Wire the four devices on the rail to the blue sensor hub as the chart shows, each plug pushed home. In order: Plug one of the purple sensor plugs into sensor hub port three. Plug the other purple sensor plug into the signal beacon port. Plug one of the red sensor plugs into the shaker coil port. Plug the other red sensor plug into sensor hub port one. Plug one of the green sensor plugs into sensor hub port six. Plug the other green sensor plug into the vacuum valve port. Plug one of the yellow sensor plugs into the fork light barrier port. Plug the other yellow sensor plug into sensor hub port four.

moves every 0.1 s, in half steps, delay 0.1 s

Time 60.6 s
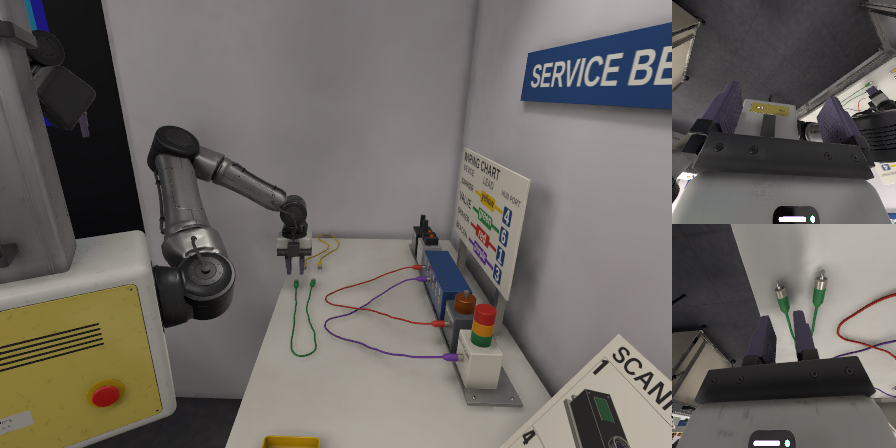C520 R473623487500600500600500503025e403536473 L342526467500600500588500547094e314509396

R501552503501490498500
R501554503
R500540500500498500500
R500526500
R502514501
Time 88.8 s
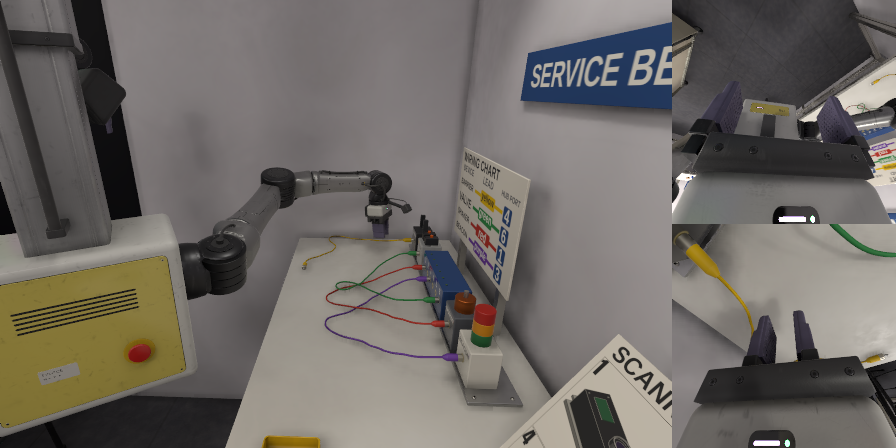C520 R538616538509600496449501414025e455568517 L343526489500600500588500547094e315509418

R383502466502564505500e391494502
R384500467502564505500e392498495
R387502466503564504500e388504489
R387504466504564502500e389506483
R384508467503562504500e390510477
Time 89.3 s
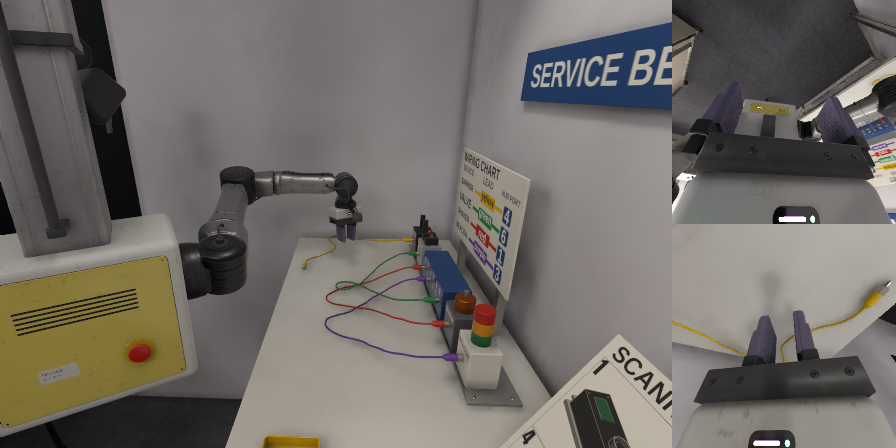C520 R508616529503600497410501457025e426567517 L343526489500600500588500547094e315509418

R386514468503562504500e391516470
R394520470504560502500e400520466
R418526475502546501500e421522470
R448526484502530501500
R472520492500516500500
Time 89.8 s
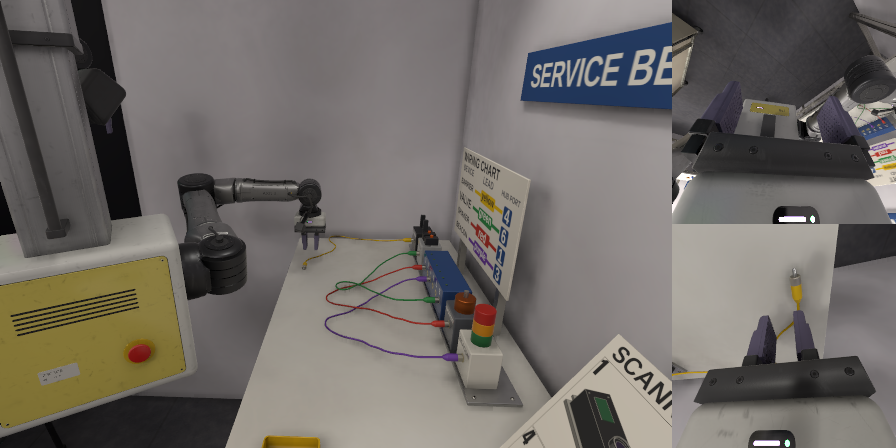C520 R480620521500600500400500508025e400571509 L343526489500600500588500547094e315509418

R490514497
R497508501500502500500
R500502500
hold
hold
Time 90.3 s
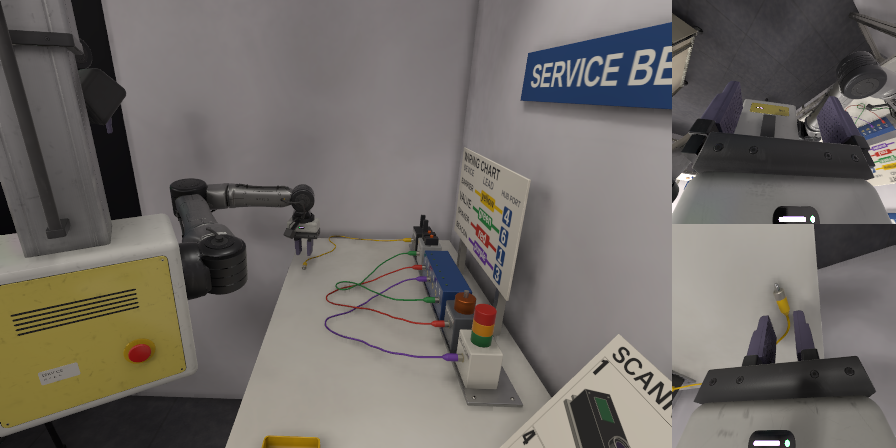C520 R477623520500600500401500515025e396574507 L343526489500600500588500547094e315509418

R500526500500488500500
R500552500499478502500
R498554499499482502500
R500540500
R500526500
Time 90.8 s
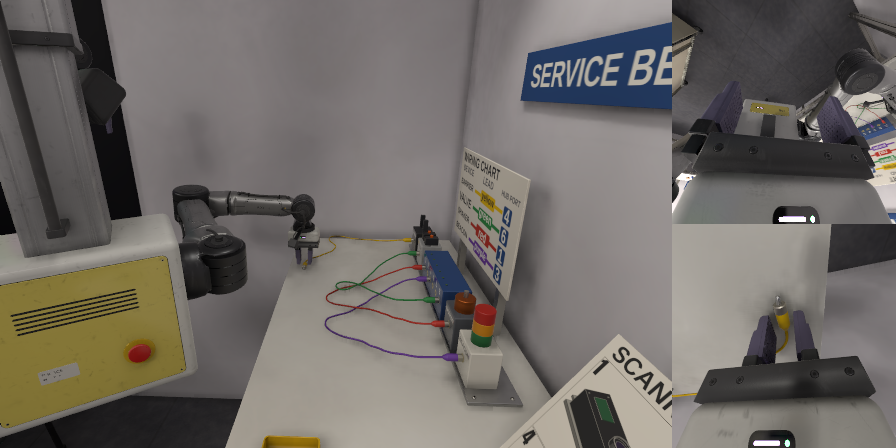C520 R477632520499600500400499504025e396578508 L343526489500600500588500547094e315509418

R500516500
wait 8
R500500500500500500475
hold
hold
hold
hold
hold
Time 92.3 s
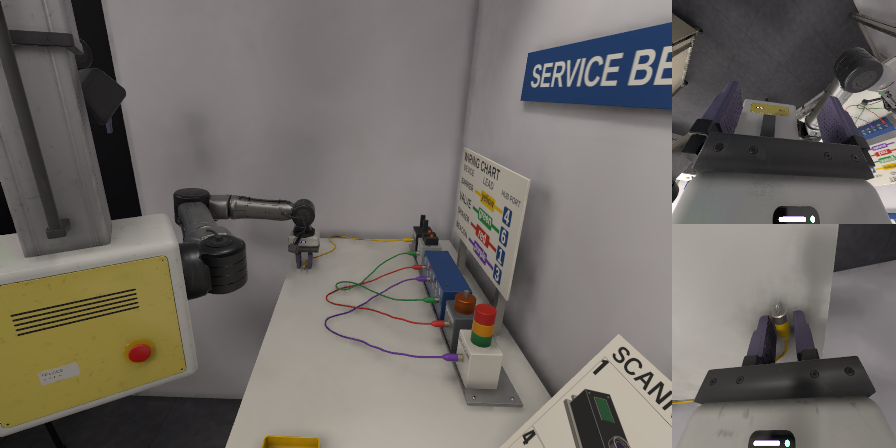C520 R477635520499600500400499504025e396581508 L343526489500600500588500547094e315509418

hold
hold
hold
hold
R500492500
R502474501
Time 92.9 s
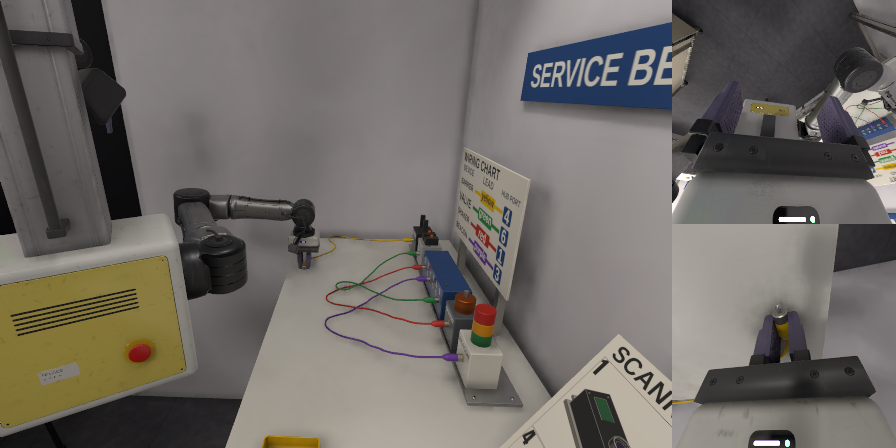C520 R477635520499600500400499504014e396581508 L343526489500600500588500547094e315509418

R509452496500494500500
R524430485500486500500
R543424469500474500500e536442510
R568438452500460500500e561442518
R585460441500450500500e585452524
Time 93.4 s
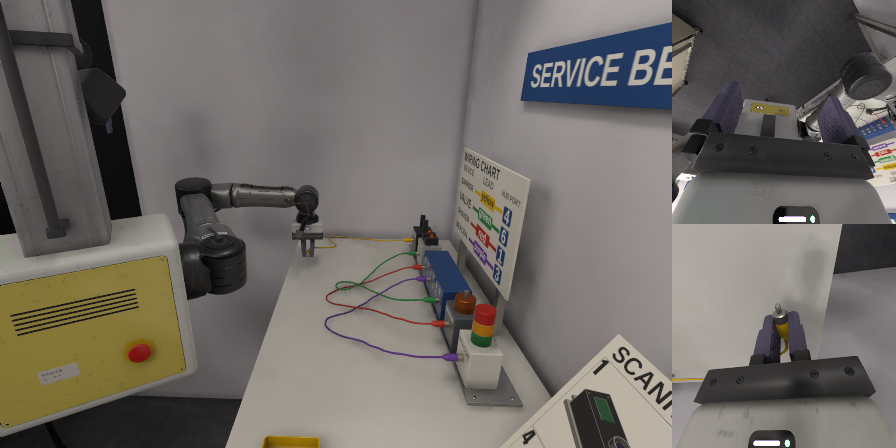C520 R481621517500600500400500494014e400572509 L343526489500600500588500547094e315509418

R593482434500446500500e597464526
R593496434500444500500e602468521
R595500435500442500500
R595500435501442498500
R596498433501442498500
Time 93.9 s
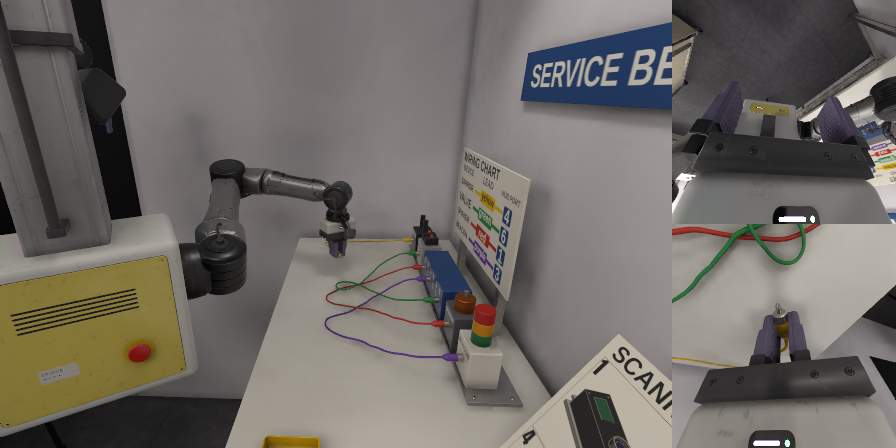C520 R506616500499600500415499447014e426561515 L343526489500600500588500547094e315509418

R594500432500442500500
R596500433500442500500
R596504433501442498500
R595508435501442498500
R592516435500444500500e608490466
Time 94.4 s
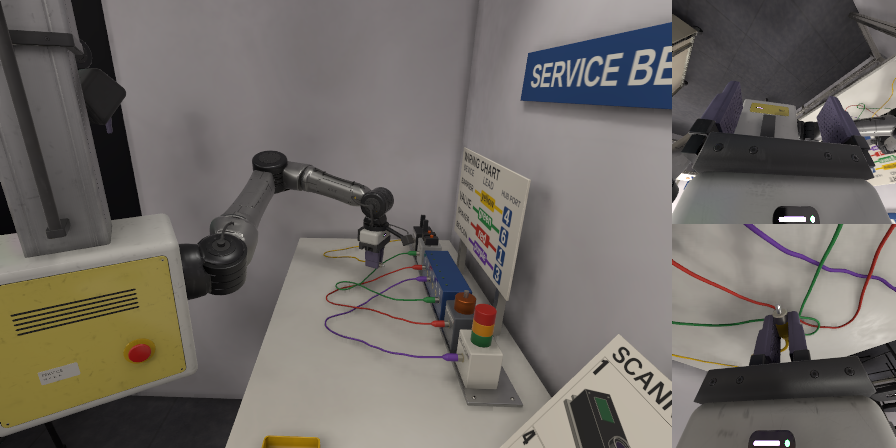C520 R531616482499600500454500411014e457556513 L343526489500600500588500547094e315509418

R591524439500448500500
R578530450501458498500
R557528469501474498500
R534522486501486498500
R518514496
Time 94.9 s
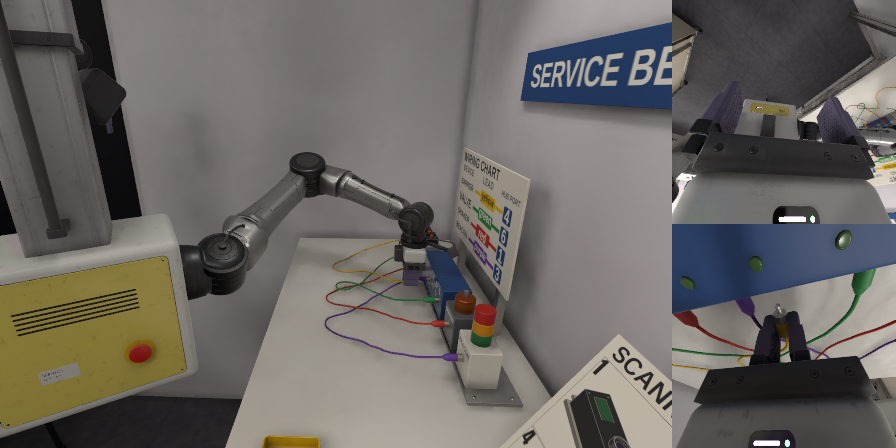C520 R553623468499600500493500400014e483556504 L343526489500600500588500547094e315509418

R509508500
hold
R500500500
hold
hold
R507500499
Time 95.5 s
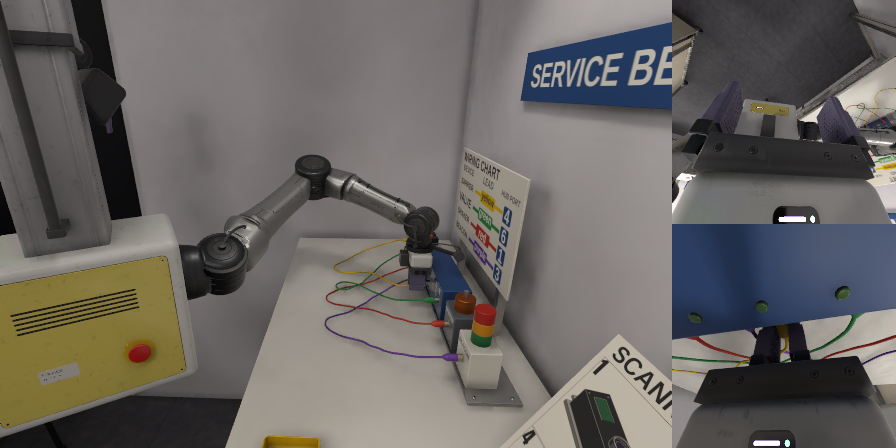C520 R555625467500600500495500400014e485557503 L343526489500600500588500547094e315509418

R514498498
R517498498
R517498498
R518496500
R518496500
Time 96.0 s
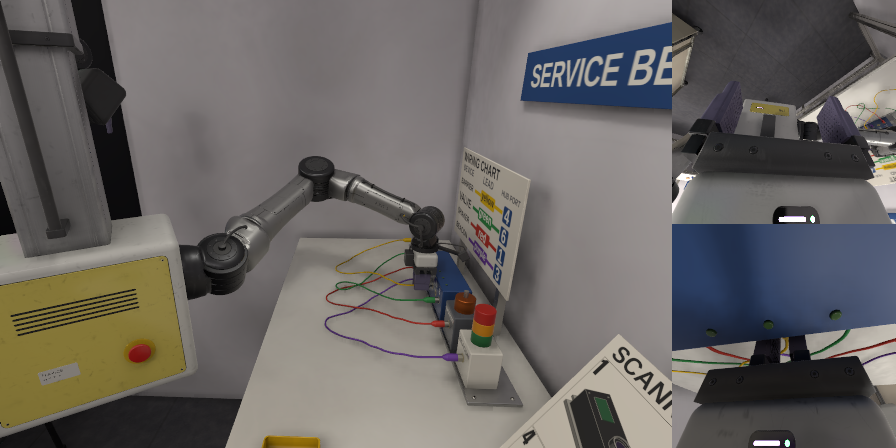C520 R559624467499600500495500400014e488558502 L343526489500600500588500547094e315509418

R522496500
R525496500
hold
hold
R508498502
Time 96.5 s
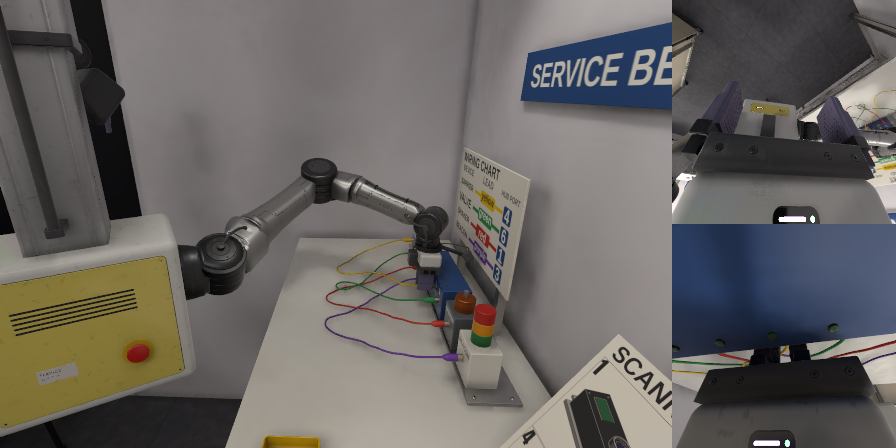C520 R561624467498600501495500400014e490559501 L342526489500600500588500547094e315509418

R502500501
R499500502
R500498500498500499500
hold
hold
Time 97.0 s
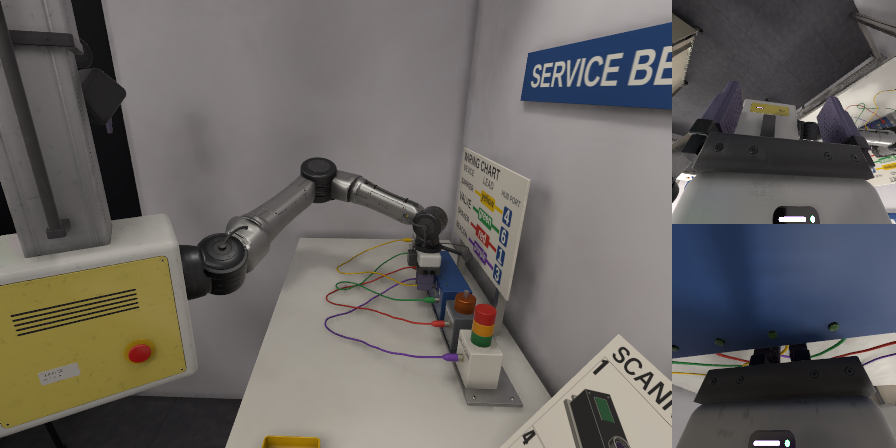C520 R561624467499600500495500400014e489559501 L343526489500600500588500547094e315509418

R500498500500500500511
hold
hold
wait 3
R500498500
R497484501
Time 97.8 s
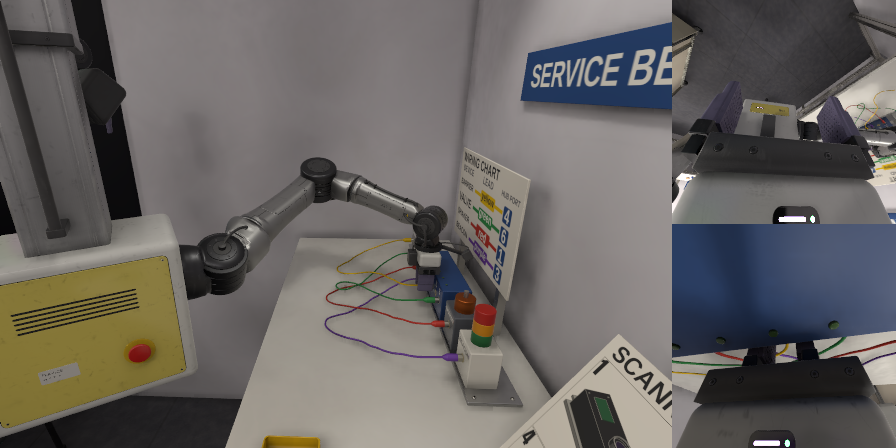C520 R561624467499600500495500400025e489559501 L343526489500600500588500547094e315509418

R496462503
R494432503
R491410509
R475408526e460464508
R458420546
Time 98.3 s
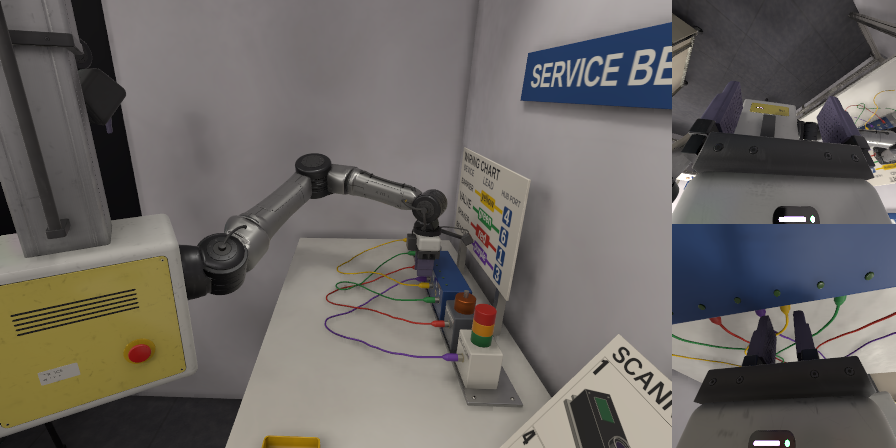C520 R559611468499600500495500400025e486555502 L343526489500600500588500547094e315509418

R434452567
R422484576
R432500566500500500500
R454502546
R477500522
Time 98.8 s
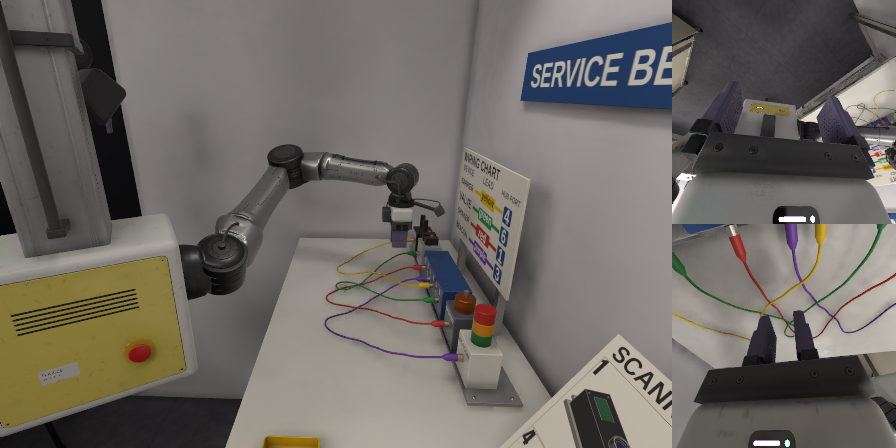C520 R543600484500600500495500400025e466551509 L343526489500600500588500547094e315509418

R494500508
hold
hold
hold
hold
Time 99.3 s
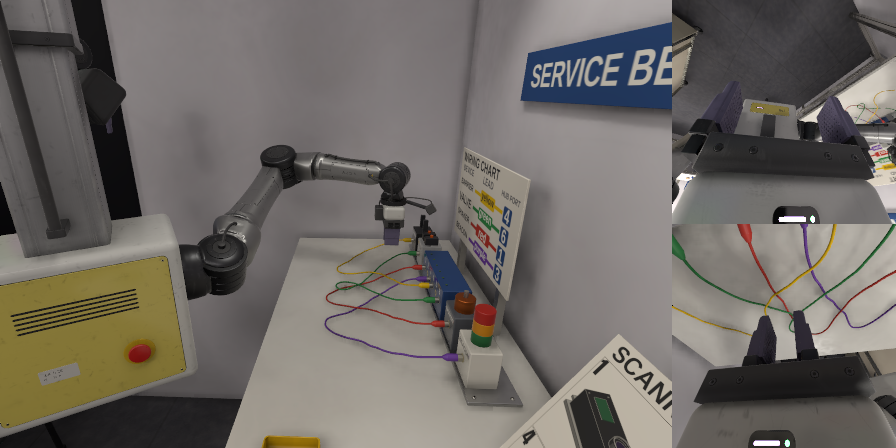C520 R540600487500600500495500400025e462551510 L343526489500600500588500547094e315509418

hold
hold
hold
hold
hold
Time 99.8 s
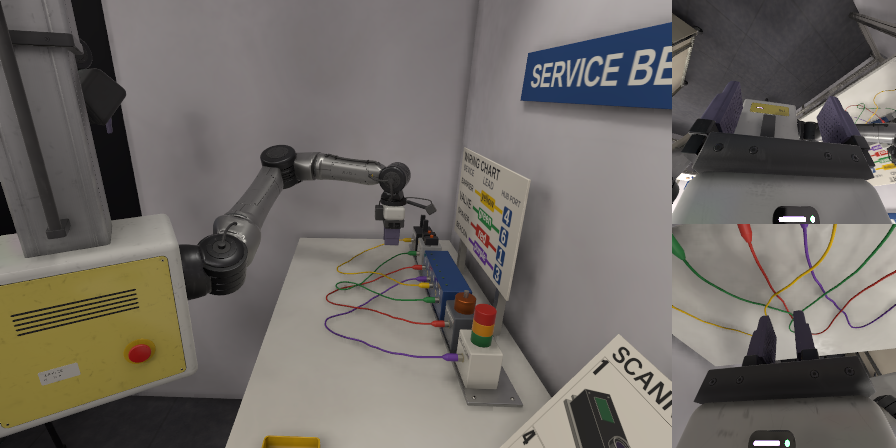C520 R540600487500600500495500400025e462551510 L343526489500600500588500547094e315509418

done
